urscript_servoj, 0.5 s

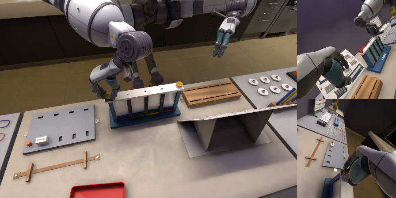R joints -3 138 38 92 106 -112 149, 706 -441 201, -1 -2 -100, -52 -85 3, 18, tips 23 38 153, 30 75 154, 5 79 154. L joints 145 67 -89 125 88 -39 21, 682 124 243, 32 -32 -89, -62 64 -45, 31, tips 21 -32 153, 30 -83 155, 6 -84 155. Torso joints 284. Camera 1136 -459 669, -57 27 -78, 40 91 2
servoj([-0.0597, 2.4111, 0.6580, 1.6075, 1.8575, -1.9483, 2.6080]) # right
rq_move(215) # right
set_thumb([0.023, 0.038, 0.153]) # right
set_index([0.030, 0.075, 0.154]) # right
set_middle([0.005, 0.079, 0.154]) # right
servoj([2.5347, 1.1711, -1.5556, 2.1766, 1.5295, -0.6842, 0.3658]) # left
rq_move(188) # left
set_thumb([0.021, -0.032, 0.153]) # left
set_index([0.030, -0.083, 0.155]) # left
set_middle([0.006, -0.084, 0.155]) # left
set_torso([0.284])

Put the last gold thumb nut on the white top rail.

servoj([-0.0804, 2.4563, 0.6147, 1.5142, 2.0103, -1.9851, 2.7868]) # right
rq_move(247) # right
set_thumb([0.021, 0.052, 0.149]) # right
set_index([0.030, 0.067, 0.152]) # right
set_middle([0.006, 0.071, 0.152]) # right
servoj([2.5354, 1.1722, -1.5548, 2.1771, 1.5310, -0.6841, 0.3651]) # left
set_middle([0.006, -0.083, 0.155]) # left
